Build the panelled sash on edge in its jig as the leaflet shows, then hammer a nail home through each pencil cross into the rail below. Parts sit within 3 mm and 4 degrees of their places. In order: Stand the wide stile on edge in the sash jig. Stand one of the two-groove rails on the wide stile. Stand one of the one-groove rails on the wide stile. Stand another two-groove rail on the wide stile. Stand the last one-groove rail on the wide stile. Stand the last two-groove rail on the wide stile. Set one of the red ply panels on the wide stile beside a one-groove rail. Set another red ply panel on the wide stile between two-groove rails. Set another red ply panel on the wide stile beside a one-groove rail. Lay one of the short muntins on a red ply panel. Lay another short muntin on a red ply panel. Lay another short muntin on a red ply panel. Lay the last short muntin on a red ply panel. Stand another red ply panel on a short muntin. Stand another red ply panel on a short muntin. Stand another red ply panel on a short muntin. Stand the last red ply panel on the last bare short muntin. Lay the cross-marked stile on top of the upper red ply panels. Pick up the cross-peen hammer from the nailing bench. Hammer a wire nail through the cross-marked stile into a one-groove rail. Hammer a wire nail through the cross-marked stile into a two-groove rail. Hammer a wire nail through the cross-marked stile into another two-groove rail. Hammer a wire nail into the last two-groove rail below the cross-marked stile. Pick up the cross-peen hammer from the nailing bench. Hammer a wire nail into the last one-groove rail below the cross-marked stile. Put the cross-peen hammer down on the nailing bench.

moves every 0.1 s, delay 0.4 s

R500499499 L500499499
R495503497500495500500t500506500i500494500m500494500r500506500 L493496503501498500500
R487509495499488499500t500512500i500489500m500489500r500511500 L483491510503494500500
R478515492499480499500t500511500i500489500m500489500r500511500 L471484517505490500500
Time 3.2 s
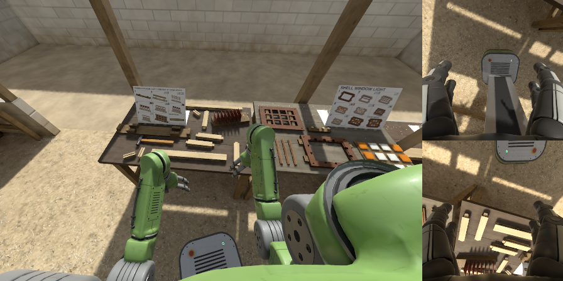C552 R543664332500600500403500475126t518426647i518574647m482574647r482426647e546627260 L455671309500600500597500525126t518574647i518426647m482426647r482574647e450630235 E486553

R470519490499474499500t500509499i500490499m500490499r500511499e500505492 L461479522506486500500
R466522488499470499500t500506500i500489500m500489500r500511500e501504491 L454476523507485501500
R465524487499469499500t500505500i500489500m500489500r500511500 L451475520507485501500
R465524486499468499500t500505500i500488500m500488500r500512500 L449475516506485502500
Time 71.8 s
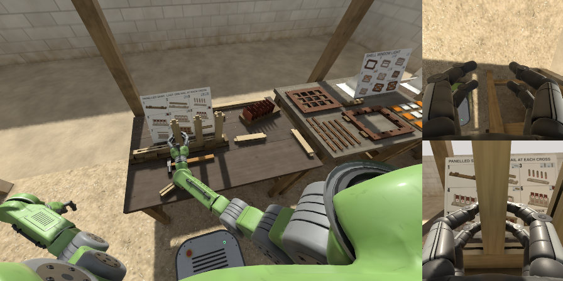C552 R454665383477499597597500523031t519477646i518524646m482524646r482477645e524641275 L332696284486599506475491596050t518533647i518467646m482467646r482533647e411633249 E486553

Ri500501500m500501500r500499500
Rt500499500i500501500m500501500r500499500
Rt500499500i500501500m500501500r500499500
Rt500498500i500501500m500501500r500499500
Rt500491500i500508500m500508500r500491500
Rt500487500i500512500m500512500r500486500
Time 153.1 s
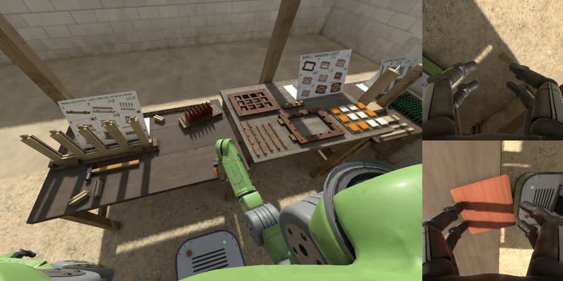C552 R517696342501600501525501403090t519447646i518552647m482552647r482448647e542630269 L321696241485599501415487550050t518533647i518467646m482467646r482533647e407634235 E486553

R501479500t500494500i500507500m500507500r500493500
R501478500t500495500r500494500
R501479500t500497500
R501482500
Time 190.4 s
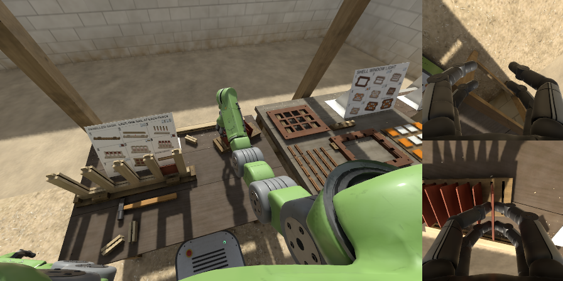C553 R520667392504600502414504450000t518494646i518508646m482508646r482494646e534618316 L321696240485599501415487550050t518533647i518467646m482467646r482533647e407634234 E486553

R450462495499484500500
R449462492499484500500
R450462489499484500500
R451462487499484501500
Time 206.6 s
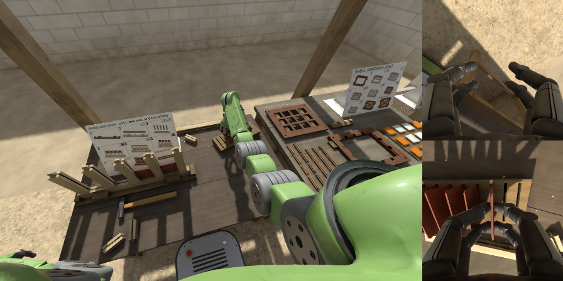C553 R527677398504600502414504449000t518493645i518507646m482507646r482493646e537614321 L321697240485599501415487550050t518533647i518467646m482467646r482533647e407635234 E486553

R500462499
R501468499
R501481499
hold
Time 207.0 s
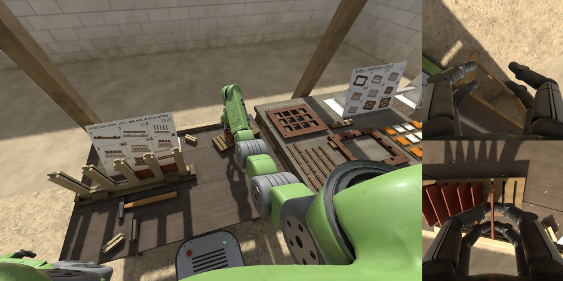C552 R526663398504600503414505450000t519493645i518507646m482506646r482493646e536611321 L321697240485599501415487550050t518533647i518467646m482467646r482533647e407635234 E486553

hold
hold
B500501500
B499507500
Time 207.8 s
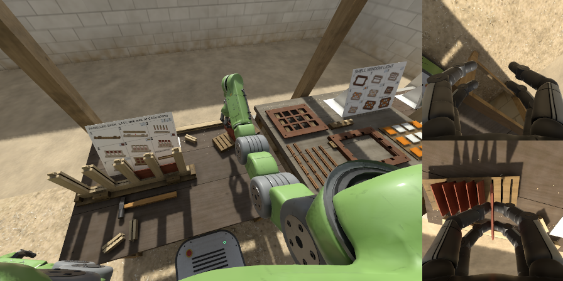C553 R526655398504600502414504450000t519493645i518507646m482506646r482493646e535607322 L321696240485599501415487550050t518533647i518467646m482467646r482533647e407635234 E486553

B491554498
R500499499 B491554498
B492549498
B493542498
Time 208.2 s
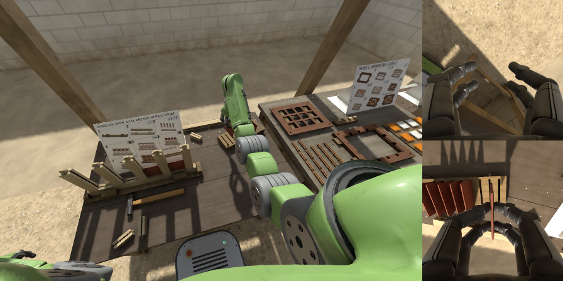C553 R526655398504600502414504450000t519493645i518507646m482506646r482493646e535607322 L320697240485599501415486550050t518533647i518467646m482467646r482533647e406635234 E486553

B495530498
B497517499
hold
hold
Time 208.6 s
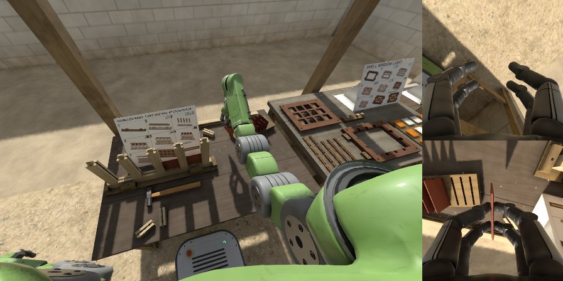C552 R527654398505600502414505450000t519493645i518507646m482506646r482493646e538607323 L322697241485599501415487550050t518533647i518467646m482467646r482533647e409635235 E486553

hold
hold
hold
hold
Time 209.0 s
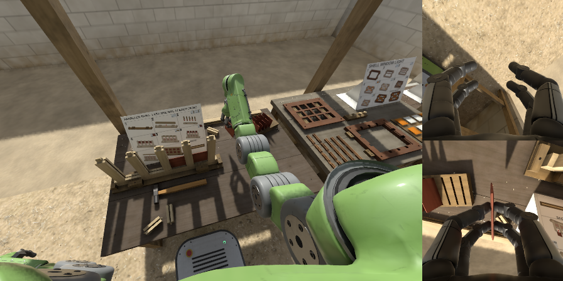C552 R527655399504600502414505450000t519493645i518507646m482506646r482493646e537607323 L322697241485599501415487551050t518533647i518467646m482467646r482533647e409635235 E486553

hold
hold
hold
hold
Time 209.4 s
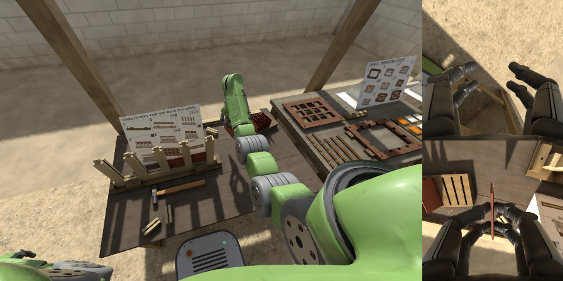C552 R526655398504600502414505450000t519493645i518507646m482506646r482493646e536607322 L321697240485599501415487550050t518533647i518467646m482467646r482533647e408635234 E486553

R490489498500497500500
R478477496500493500500
R467466494500489500500
R461461492499487500500t500528482m500460467r500541469
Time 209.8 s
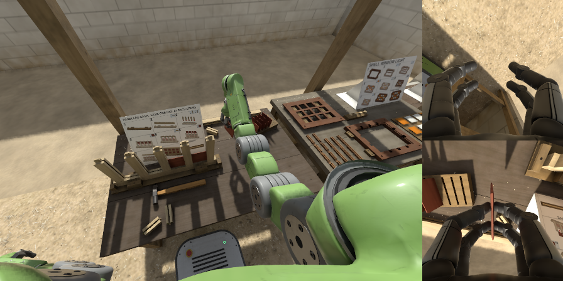C553 R526655398504600502414505450000t519493645i518507646m482506646r482493646e536607322 L321697240485599501415487550050t518533647i518467646m482467646r482533647e407635234 E486553

R458458492499486500500
R457458490499485501500
R456459488499485501500e477463500 Le500501500
R455459487499485500500e477457497 Le499501500
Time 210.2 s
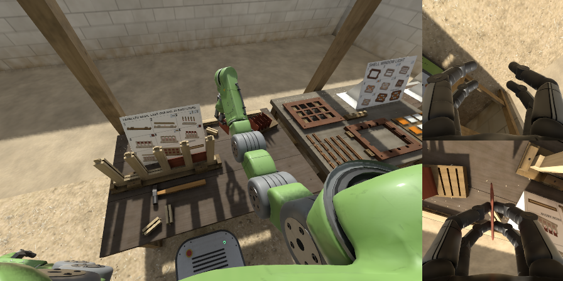C552 R514643396504600503421505439000t519493645i518507646m482506646r482492646e530601323 L321697240485599501415487550050t518533647i518467646m482467646r482533647e407635234 E486553

R454461484499485500500e476458496 Le499501500
R453463482499484501500e476463495 Le498500500
R453467479499484501500
R453469477499483501500
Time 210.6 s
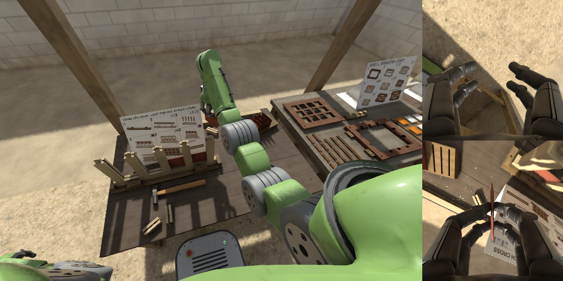C553 R496626392503600502436504423000t519493645i518507646m482506646r482492646e521586322 L321697240485599501415487551050t518533647i518467646m482467646r482533647e408635234 E486553

R453472473499483501500
R453476470499482501500
R452481467500482501500
R452485464500482501500
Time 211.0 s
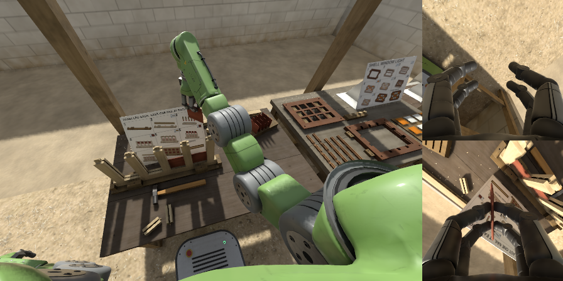C552 R476612384503600502455503411000t519493645i518507646m482506646r482492646e511572319 L321697240485599501415487551050t518533647i518467646m482467646r482533647e408635234 E486553

R454490461499481501500e474495484
R456495458499481501500e475499483
R458499456499481501500e477502481
R460502454499481501500
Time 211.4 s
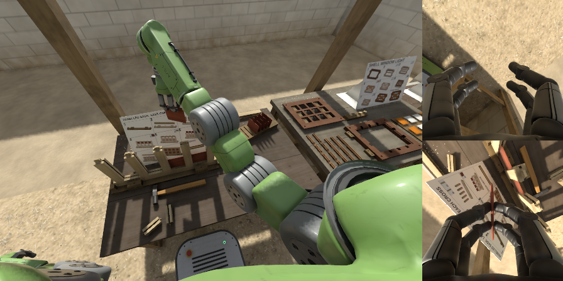C552 R455604371502600502479502402000t519493645i518507646m482506646r482492646e501565313 L321697240485599501415487550050t518533647i518467646m482467646r482533647e408635234 E486553

R464505454499482501500
R469508457500484501500
R479512468500488501500
R488515480499493501500
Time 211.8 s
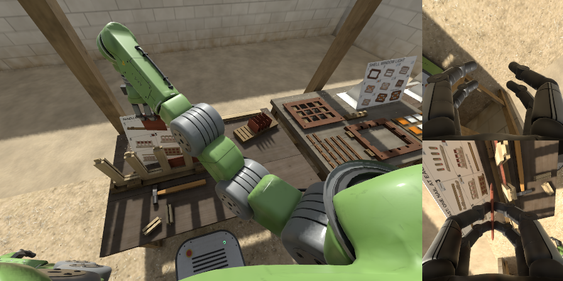C552 R437603354501600501507500400000t519493645i518507646m482506646r482492646e492565305 L321696240485599501415487550050t518533647i518467646m482467646r482533647e408635234 E486553

R496511491499497500500
hold
hold
R502499499500500501500
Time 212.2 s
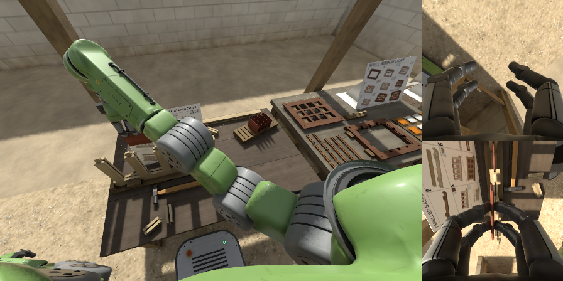C552 R427608341500600500524500403000t519493645i518507646m482506646r482492646e488569298 L322697241485599501415487550050t518533647i518467646m482467646r482533647e408635235 E486553

R502499498
hold
hold
R503504498499499499500
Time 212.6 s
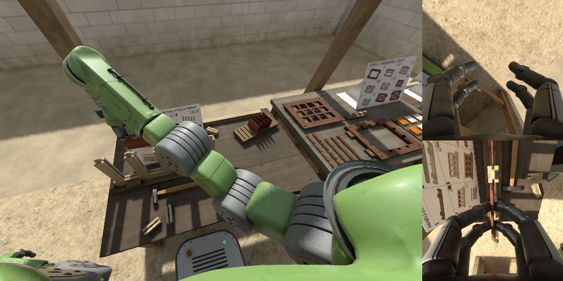C552 R427609340500600500525500403000t519493645i518507646m482506646r482492646e487570298 L321696240485599501415487550050t518533647i518467646m482467646r482533647e408635234 E486553

R505509498
R504513498499499499500
R503513498
R502512498
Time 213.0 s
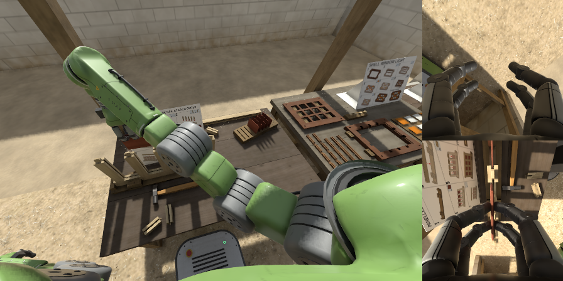C552 R427610340500600500526500403000t519493645i518507646m482506646r482492646e488571298 L321696241485599501415487550050t518533647i518467646m482467646r482533647e408635235 E486553

R502510499
R502509499
R502507499
R502504499
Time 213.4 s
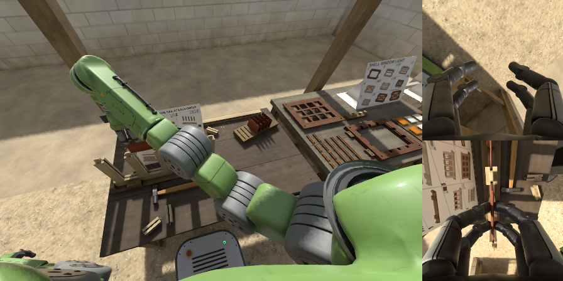C552 R427615339501600499527498404000t519493645i518507646m482506646r482492646e488575298 L321696240485599501415487550050t518533647i518467646m482467646r482533647e408635234 E486553

hold
hold
hold
R501513499
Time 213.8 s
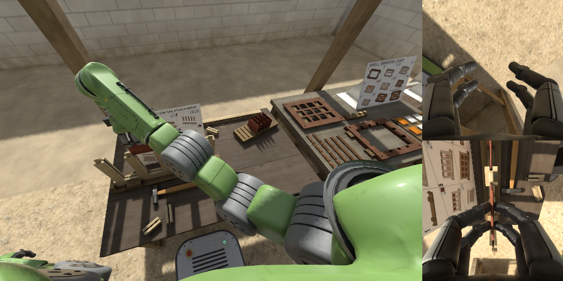C552 R428619339501600499526498404000t519493645i518507646m482506646r482492646e488577297 L321696241485599501415487550050t518533647i518467646m482467646r482533647e408635234 E486553

R502527499
R502538499
R502539499
R502541499
R502541499
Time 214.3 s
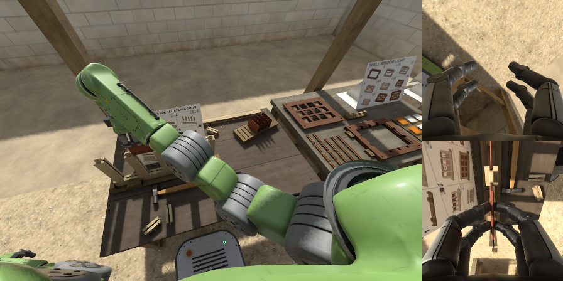C552 R427622339501600499526498404000t519493645i518507646m482506646r482492646e488582298 L321696241485599501415487550050t518533647i518467646m482467646r482533647e408635235 E486553

R502540499
R502539499
R501533499
R501525499
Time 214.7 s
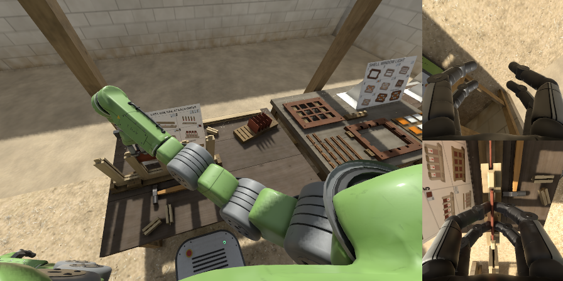C552 R428639339502600498527498404000t519493645i518507646m482506646r482492646e489594297 L321696241485599501415487550050t518533647i518467646m482467646r482533647e408635234 E486553

R501518499
R502514499
R502507499
hold
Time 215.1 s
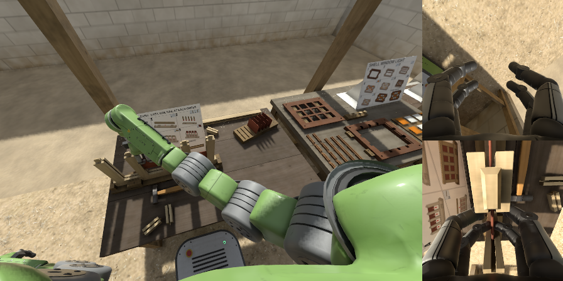C552 R428654339502600498526498404000t519493645i518507646m482506646r482492646e490602296 L321696240485599501415487550050t518533647i518467646m482467646r482533647e408635234 E486553

R501499499
hold
Rt500522487i500467478m500467477r500533479
Rt500508497i500487495m500487494r500512495
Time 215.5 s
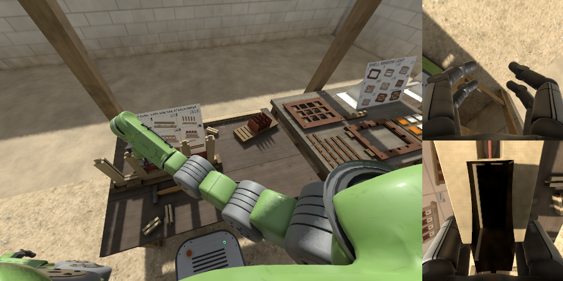C552 R428659339501600499526498404000t519493645i518507646m482506646r482492646e490604296 L321696241485599501415487550050t518533647i518467646m482467646r482533647e408635234 E486553

Rt500499500i500500501m500501500r500500501
Rt500499500i500501500r500499500
Rt500499499i500501499m500501499r500499499
Rt500499499i500502499m500501499r500498499
Rt500495499i500507499m500506499r500495499
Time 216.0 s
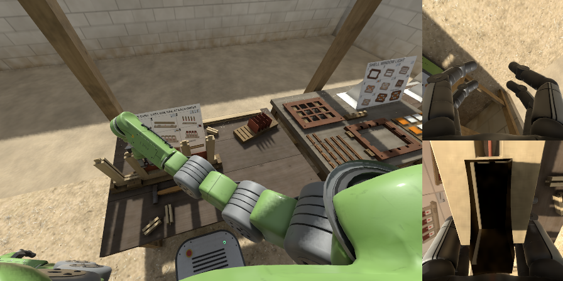C552 R428659339501600499526498404001t519491646i518508647m482508646r482491647e490604296 L321696241485599501415487550050t518533647i518467646m482467646r482533647e408635234 E486553

Rt500493500i500508500m500508500r500493500
Rt500495501i500506500m500506501
Rr500497501
hold
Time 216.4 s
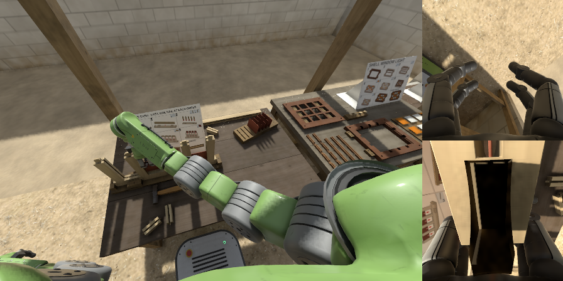C552 R428659339501600499526498404007t519488645i518511646m482511646r482488646e490604296 L321696241485599501415487550050t518533647i518467646m482467646r482533647e408635234 E486553

hold
R502484500t500502500i500498500m500498500r500502500
R502467500i500496499m500495499r500505499
R501452500t500510496i500485494m500484494r500516494
R501447499t500501500i500499500m500498500r500502500
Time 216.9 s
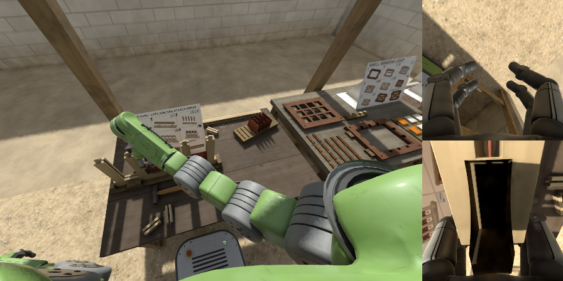C552 R428659339501600499526498404018t519483646i518517646m482517646r482483647e490604296 L321696241485599501415487550050t518533647i518467646m482467646r482533647e408635234 E486553

R501442499t500507498i500491497m500491497r500510497
R504445502499501500500t500496503i500506504m500507503r500494503
R516460517499505500500t500497502
R529477533500509499500i500506503r500493502
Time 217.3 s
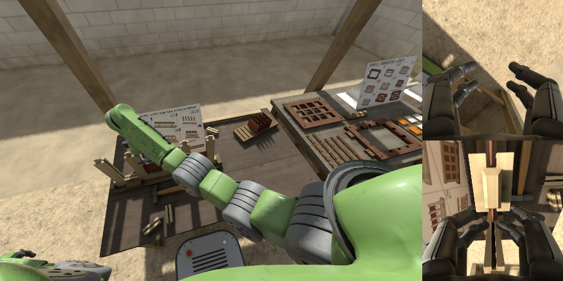C552 R428645339501600499526499404003t519490644i518509643m482508644r482492644e489596297 L321696240485599501415487550050t518533647i518467646m482467646r482533647e408635234 E486553

R539492543500512499500
R544500545500513499500i500501500
R547505544500514499500
R548505541500514499500
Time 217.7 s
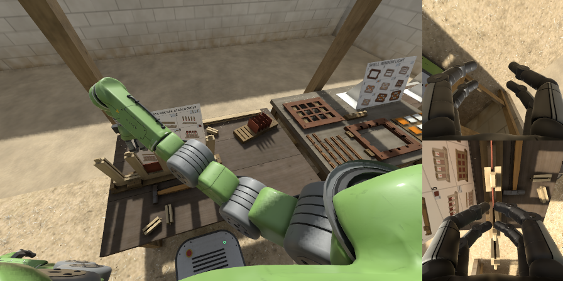C552 R431627344500600499522498402009t519487647i518512647m482512646r482488646e491585301 L322697241485599501415487550050t518533647i518467646m482467646r482533647e408635235 E486553

R550506539500514500500
R552507537501513500500e525504519
R554508535501513499500e525504516
R555508533501514499500e525504516
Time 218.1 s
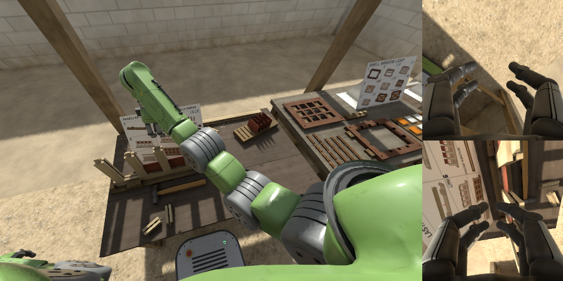C553 R448627362501600498503498400011t519486647i518514647m482514647r482486647e500585310 L321696240485599501415487551050t518533647i518467646m482467646r482533647e408635234 E486553

R556511530500514499500
R557511527501514500500
R558512524501514500500
R559513522501513500500
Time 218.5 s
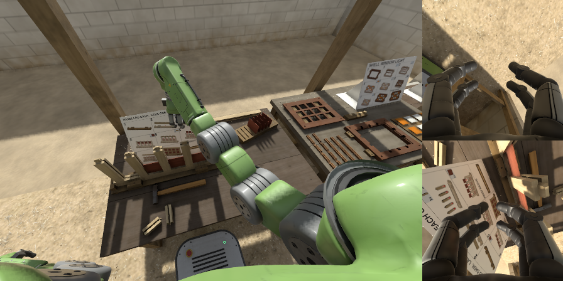C552 R469630378501600498484498401011t519486647i518514647m482514647r482486647e511588317 L321697240485599501415487550050t518533647i518467646m482467646r482533647e408635234 E486553

R560515519500513499500
R560517517500514499500
R560517514501514500500
R561518511501513500500
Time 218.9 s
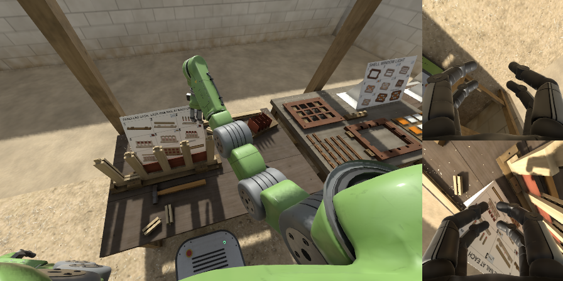C553 R492635389501600498465499406011t519486647i518514647m482514647r482486647e522592321 L321697240485599501415487550050t518533647i518467646m482467646r482533647e408635234 E486553

R561520508501513500500
R561521506501514500500
R561521503501514500500
R561522500500514499500
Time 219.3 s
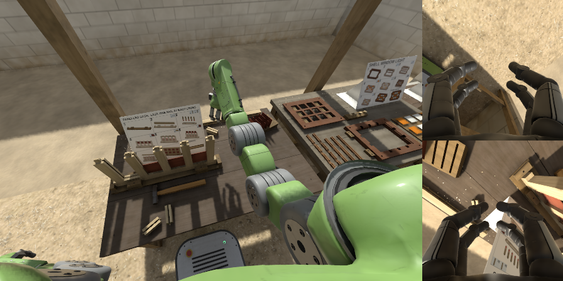C553 R517642397500600498447499415011t519486647i518514647m482514647r482486647e534597324 L321697240485599501415487550050t518533647i518467646m482467646r482533647e408635234 E486553

R561523498500513499500
R560523496501513500500
R558523493501513500500
R553521492501513500500
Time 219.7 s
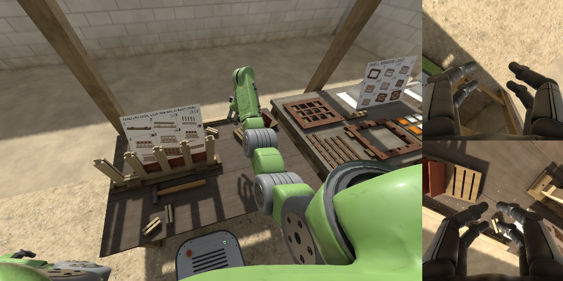C553 R541651399500600499432499427011t519486647i518514647m482514647r482486647e546603324 L321697240485599501415487550050t518533647i518467646m482467646r482533647e407635234 E486553

R543517493501510500500
R532513494501507500500
R517506496
R506501498500501499500
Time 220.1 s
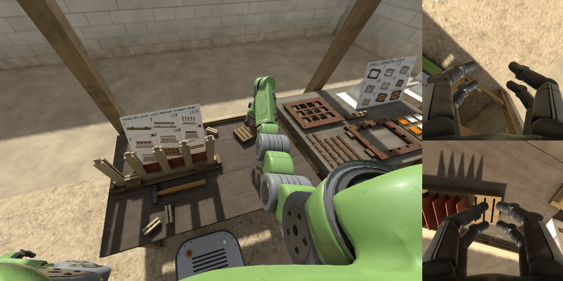C553 R565661397500600499419499441011t519486647i518514647m482514647r482486647e557608322 L321697240485599501415487550050t518533647i518467646m482467646r482533647e407635234 E486553

hold
hold
R500500499
hold
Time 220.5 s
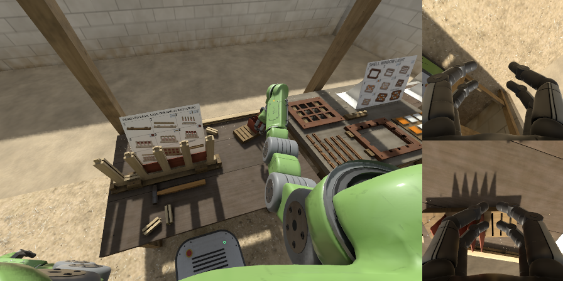C553 R576666396499600500415499448011t519486647i518514647m482514647r482486647e560609321 L321696240485599501415487550050t518533647i518467646m482467646r482533647e407635234 E486553

B503500500
B513499501
B527497502
B538496502
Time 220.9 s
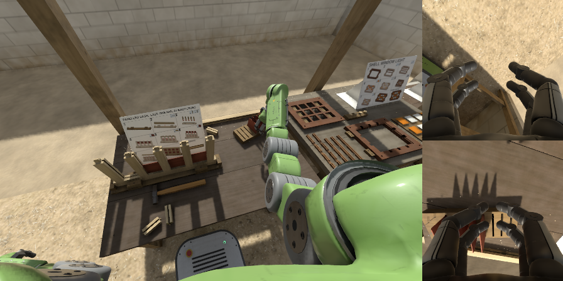C552 R576666396500600499415500448011t519486647i518514647m482514647r482486647e560609321 L321697240485599501415487550050t518533647i518467646m482467646r482533647e407635234 E486553

B544496502
B543496502
B536497502
B524498501
